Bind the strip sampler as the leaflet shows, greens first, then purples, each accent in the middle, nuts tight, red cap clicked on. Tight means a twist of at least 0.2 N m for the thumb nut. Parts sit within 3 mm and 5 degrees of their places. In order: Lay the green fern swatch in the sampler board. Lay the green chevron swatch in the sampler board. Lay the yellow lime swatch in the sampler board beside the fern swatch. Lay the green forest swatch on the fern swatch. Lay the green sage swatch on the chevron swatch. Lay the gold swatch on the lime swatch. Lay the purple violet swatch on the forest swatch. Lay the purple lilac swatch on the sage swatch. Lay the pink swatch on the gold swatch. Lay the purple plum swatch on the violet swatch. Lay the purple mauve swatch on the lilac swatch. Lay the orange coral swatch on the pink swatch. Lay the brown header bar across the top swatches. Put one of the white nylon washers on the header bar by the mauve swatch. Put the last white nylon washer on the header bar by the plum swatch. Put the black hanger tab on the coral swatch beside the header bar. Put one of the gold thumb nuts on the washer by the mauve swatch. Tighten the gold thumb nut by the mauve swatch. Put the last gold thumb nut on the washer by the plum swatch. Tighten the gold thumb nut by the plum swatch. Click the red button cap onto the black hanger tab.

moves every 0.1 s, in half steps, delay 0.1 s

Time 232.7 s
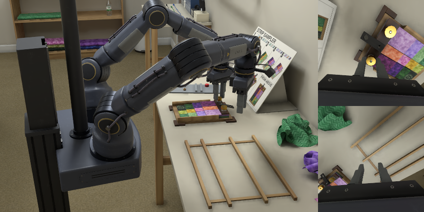C526 R570658563500600500458500409037e519589504 L564684644500600500415500447025e496588631

L498498500500566500504
L498498500500598500500
L498498500500610500500
L496498500500612500500
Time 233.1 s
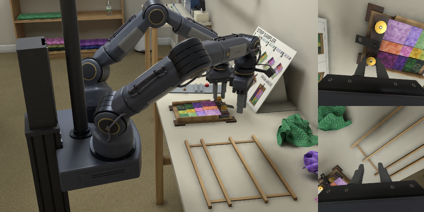C526 R570658563500600500458500409037e519589504 L564684644500600500400500503025e495587636

L496498500500610500500
L496498500500610500500
L498498500500612500500
L498498500500610500500
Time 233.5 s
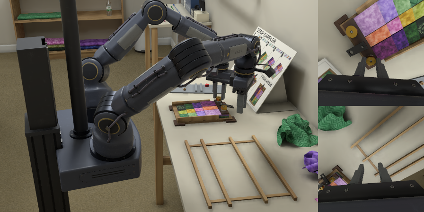C526 R570658563500600500458500409037e519589504 L564684644501600500424500565025e494588643

L498498500500612502500
L498498500500610502500
L498498500500610500500
L498498500500612500500
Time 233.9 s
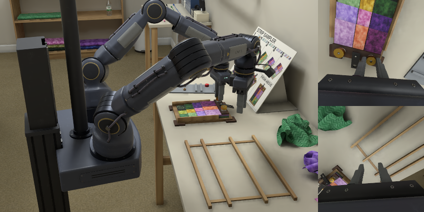C526 R570658563500600500458500409037e519589504 L564684644500600500503500600025e494589649

L498498500500610500500
L498498500500610500500
L498498500500610500500
L498498500500610500500
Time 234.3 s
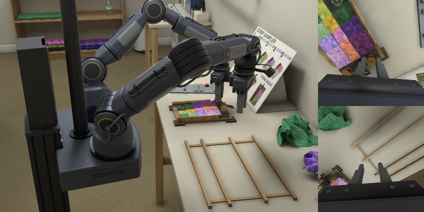C526 R570658563500600500458500409037e519589504 L564684644500600501572500569025e494591655

L498498500500612500500
L498498502498612500500
L498498502498612500500
L498498502500612500500
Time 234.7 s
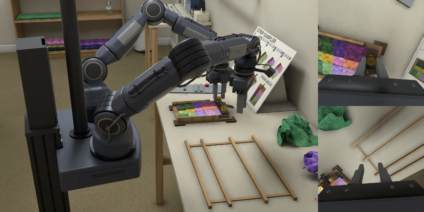C526 R570658563500600500458500409037e519589504 L564684644500600500600500508025e493594660

L498498502500610500500
L498498500500610498500
L498498500500610498500
L498498500500588498500
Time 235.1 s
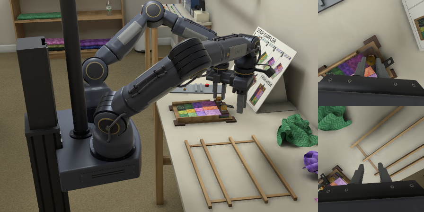C526 R570658563500600500458500409037e519589504 L564684644500600500576500435025e493597665

L498498500500546500500
hold
hold
L498498500500500500515
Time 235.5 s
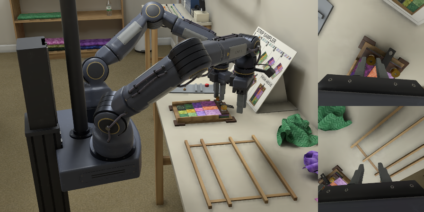C526 R570658563500600500458500409037e519589504 L564684644500600500553500415025e493598666

L498498502500500500507
hold
hold
L498500500500492500500
L498500498500456500500
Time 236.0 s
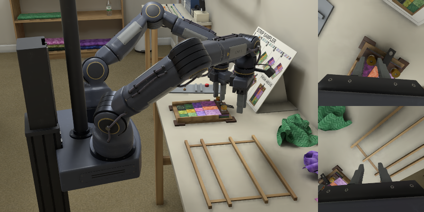C526 R570658563500600500458500409037e519589504 L564684645500600500555500416032e493598666

L498498498500416500500
L498498498500394500500
L496498500500390500500
L496500500500388500500
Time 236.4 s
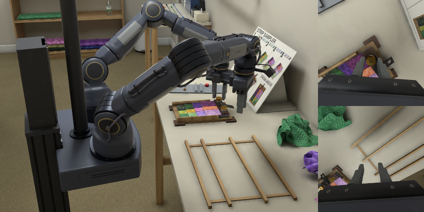C526 R570658563500600500458500409037e519589504 L564684645500600500597500477032e493595662

L498498500500388500500
L498498500500388500500
L498498500500390500500
L498498500500390500500
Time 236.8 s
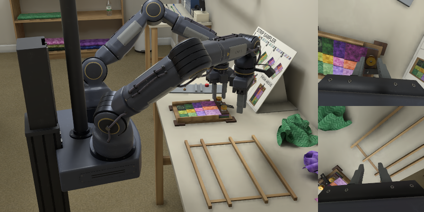C526 R570658563500600500458500409037e519589504 L564684644500600500589500545032e494592657

L498498500500392500500
L498498500500390500500
L498498500500390500500
L498498500500388500500
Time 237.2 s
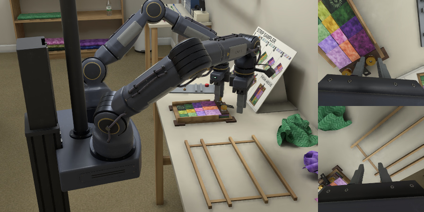C526 R570658563500600500458500409037e519589504 L564684644500600500532500595032e494590651

L498500500500390500500
L498500500500390500500
L498498500500390500500
L498498500500390500500
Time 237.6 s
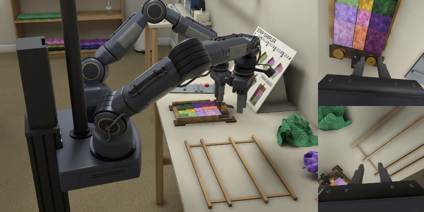C526 R570658563500600500458500409037e519589504 L564684644500600500447500585032e494588645

L498498500500390500500
L498498500500390500500
L498498500500390500500
L496500500500390500500
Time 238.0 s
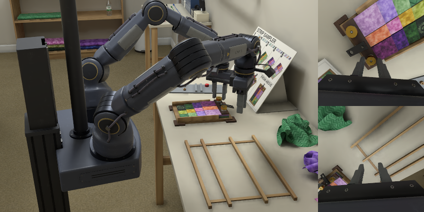C526 R570658563500600500458500409037e519589504 L564684644500600500405500532032e495588638

L496500500500388498500
L498498500500388498500
L498498500500390500500
L498498500500388500500
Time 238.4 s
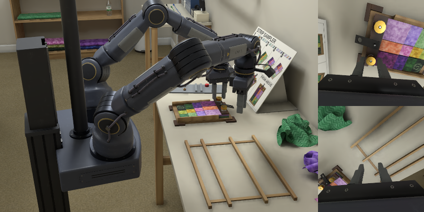C526 R570658563500600500458500409037e519589504 L564684644500600500410500455032e496588631

L498498500500390500500
L496500502500388500500
L498500500500396500500
L498498500500432500500
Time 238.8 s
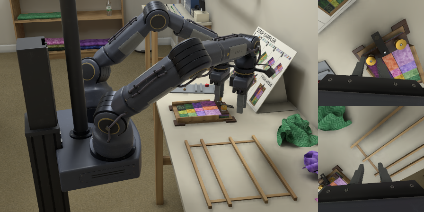C526 R570658563500600500458500409037e519589504 L564684644500600500467500406032e497589624

L498498500
hold
L498500500500500500487
L498498500
hold
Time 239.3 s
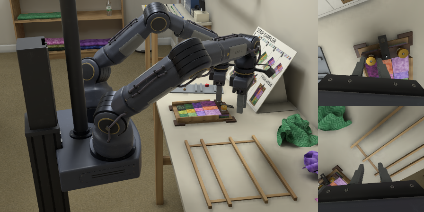C526 R570658563500600500458500409037e519589504 L564684644500600500478500402032e497590623

hold
hold
hold
L498498500500508498493
L496498500500544498504
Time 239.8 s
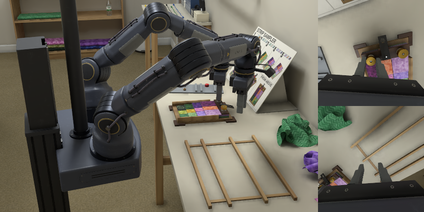C526 R570658563500600500458500409037e519589504 L564684644500600500474500404025e497590623

L496498500500584500500
L498498502500606500500
L498498502500612500500
L498498502500612500500
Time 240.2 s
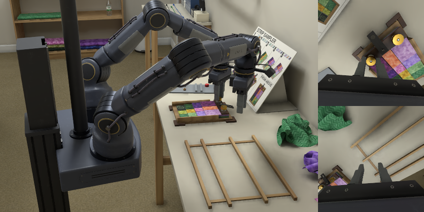C526 R570658563500600500458500409037e519589504 L564684644500600500421500438025e496588629

L498498502500610500500
L498498502500610500500
L498498502500610500500
L498498502500610500500
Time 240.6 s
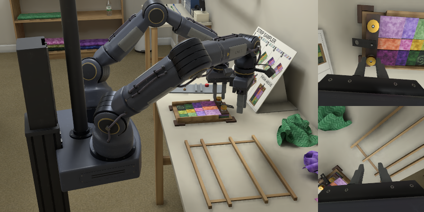C526 R570658563500600500458500409037e519589504 L564684644500600500402500522025e495587636

L498498502500610500500
L498498502500610500500
L498498502500612500500
L498498502500612500500
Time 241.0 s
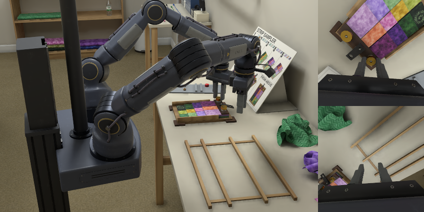C526 R570658563500600500458500409037e519589504 L564684644500600500446500584025e494588643

L498498500500612500500
L498498500500612500500
L498498500500610500500
L498498500500610500500
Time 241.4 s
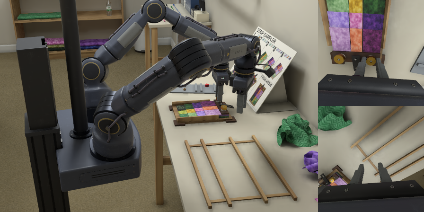C526 R570658563500600500458500409037e519589504 L564684644500600500513500599025e494589650

L498498500500610500500
L498498500500612500500
L498498500500612500500
L498498500500610500500
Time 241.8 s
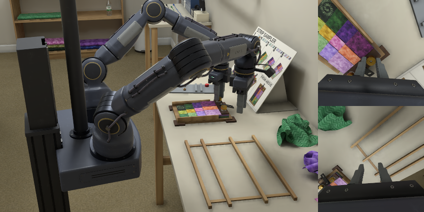C526 R570658563500600500458500409037e519589504 L564684644500600500579500561025e494591655

L498498500500610500500
L498498500498610500500
L498498500498610500500
L498498500500612500500
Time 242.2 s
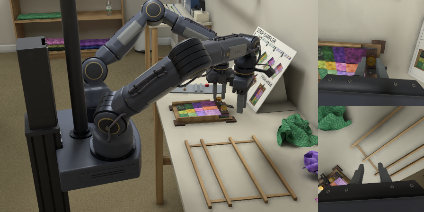C526 R570658563500600500458500409037e519589504 L564684644500600500598500479025e493594661

L498498500500612500500
L498500500500612500500
L498500500500604500500
L498498500500566498500
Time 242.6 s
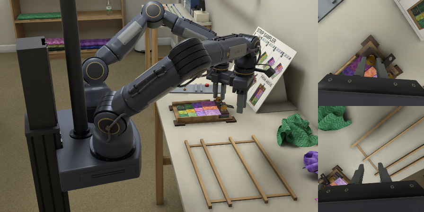C526 R570658563500600500458500409037e519589504 L564684644500600500557500418025e494597665

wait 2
L498498500500500500500
hold
L498498500500500500515
L498498500500500500507
hold
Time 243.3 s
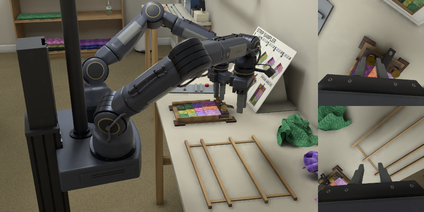C526 R570658563500600500458500409037e519589504 L564684644500600500553500415030e493597666

hold
L498500500
hold
L498500500500492500500
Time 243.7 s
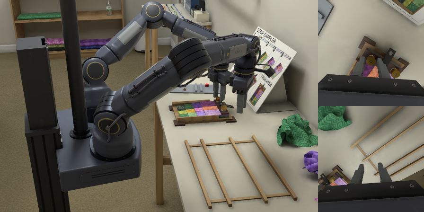C526 R570658563500600500458500409037e519589504 L564684644500600500553500415032e493597666

L498498500500456500500
L498498500500416500500
L498498500500394500500
L498498500500388500500e502492484
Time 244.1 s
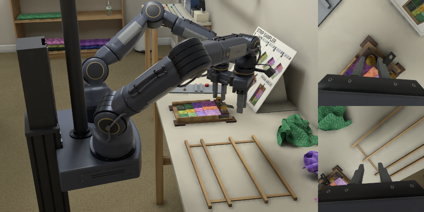C526 R570658563500600500458500409037e519589504 L564684644500600500581500441032e494596663

L498498500500388500500
L498498500500390500500
L498498500500390500500
L496498500500390500500
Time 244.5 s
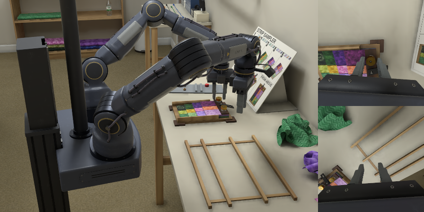C526 R570658563500600500458500409037e519589504 L564684644500600500599500516032e494593659

L496498500500390500500
L498498500500390500500
L498498500500388500500
L498498500500392500500
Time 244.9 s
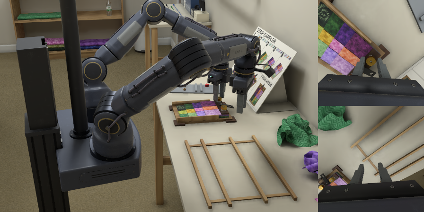C526 R570658563500600500458500409037e519589504 L564684644500600500558500582032e494591653

L498498500500392500500
L498500500500390500500
L498500500500388500500
L498498500500388500500
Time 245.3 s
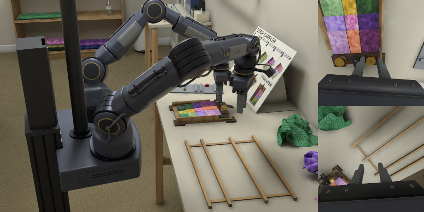C526 R570658563500600500458500409037e519589504 L564684645500600500484500599032e494589647

L498498500500390500500
L498498500500390500500
L498500500500390500500
L498498500500388500500
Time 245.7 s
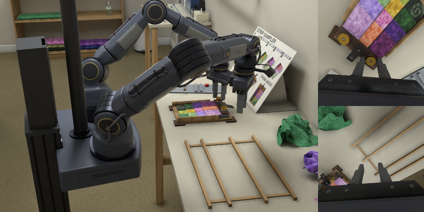C526 R570658563500600500458500409037e519589504 L564684645500600500419500558032e495588641

L496498500500390500500
L496498500500388500500
L498500500500388500500
L498500500500390500500
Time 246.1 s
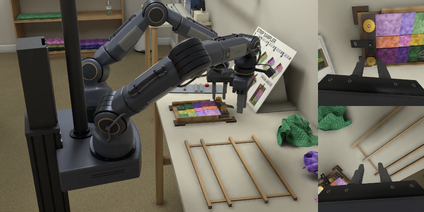C526 R570658563500600500458500409037e519589504 L564684644500600500401500484032e496588634

L498498500500390500500
L498498500502390500500
L498498500502390500500
L498500500500396500500
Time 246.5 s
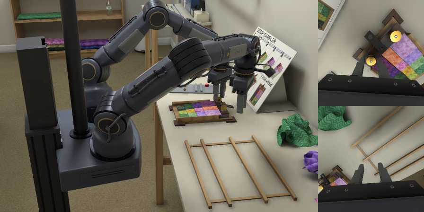C526 R570658563500600500458500409037e519589504 L564684644500600500450500413032e497589627

L498498502500432498500
hold
L496498500500496500500
L496500500500500500487
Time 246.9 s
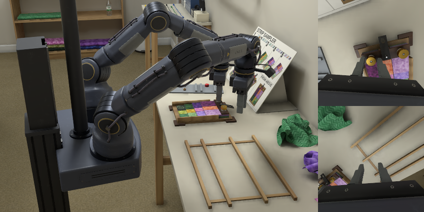C526 R570658563500600500458500409037e519589504 L564684644500600500478500402032e497589624

hold
hold
hold
hold
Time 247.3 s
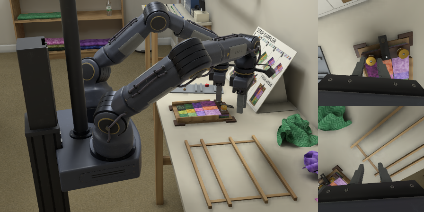C526 R570658563500600500458500409037e519589504 L564684644500600500478500402026e497589624

hold
L498498500500508500500
L498498500500544500493
L498498500500584500504
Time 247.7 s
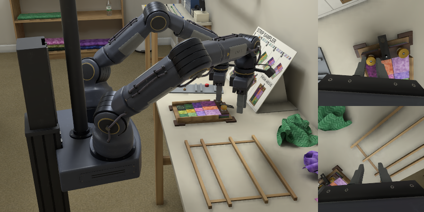C526 R570658563500600500458500409037e519589504 L564684644500600500467500406025e497589625

L498498500500606500500
L498498500500610500500
L498498500500612500500
L498498500498612500500
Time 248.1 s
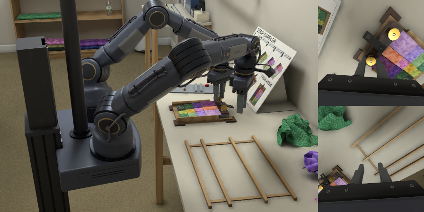C526 R570658563500600500458500409037e519589504 L564684644500600501411500455025e496588632

L498498500498612500500
L498498500500610500500
L498498500500612500500
L498498500500610500500
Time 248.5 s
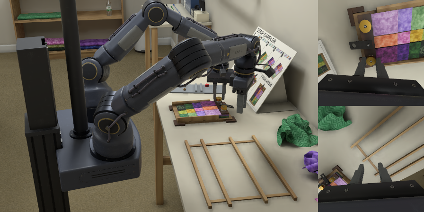C526 R570658563500600500458500409037e519589504 L564684644500600500405500531025e495588639

L498498500500610500500
L498498500500610500500
L498498500500612500500
L498498500500610500500
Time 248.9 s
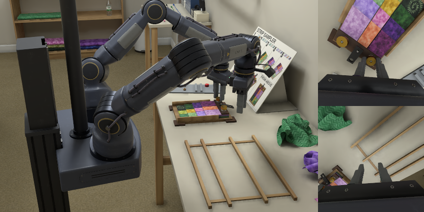C526 R570658563500600500458500409037e519589504 L564684644500600500464500593025e494588646

L498498500500608500500
L498498500500610500500
L498498502500610500500
L498498502500610500500
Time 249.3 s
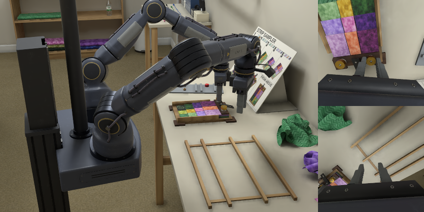C526 R570658563500600500458500409037e519589504 L564684644500600500540500591025e494590652

L498498502500610500500
L498498500500612500500
L498498500500610500500
L498498500500610500500
